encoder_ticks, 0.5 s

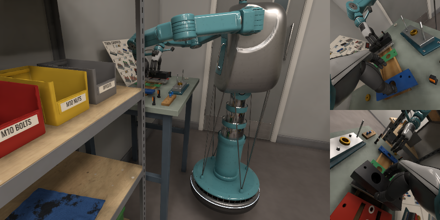R joints 63 37 -62 85 85 -63 -37, 523 -134 926, 1 -1 -100, 28 96 0, 51, tips 16 13 124, 24 79 125, 6 79 125. L joints 89 30 -100 68 124 -55 -65, 543 112 943, -1 -1 -100, -2 100 -1, 69, tips 15 -5 124, 21 -89 126, 4 -89 125. Torso joints 342. Base. Camera 286 1223 1210, 11 -92 -37, -99 -13 3
2767,2466,1339,3016,3012,1328,1623,51,16,13,124,24,79,125,6,79,125,3063,2386,912,2823,3463,1418,1312,69,15,-5,124,21,-89,126,4,-89,125,342,0,0,2048

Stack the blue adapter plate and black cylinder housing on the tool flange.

2769,2467,1340,3020,3013,1326,1626,36,16,34,121,23,69,124,6,69,123,2999,2264,960,2558,3491,1288,1095,70,15,-5,124,21,-89,125,4,-89,125,343,0,0,2048
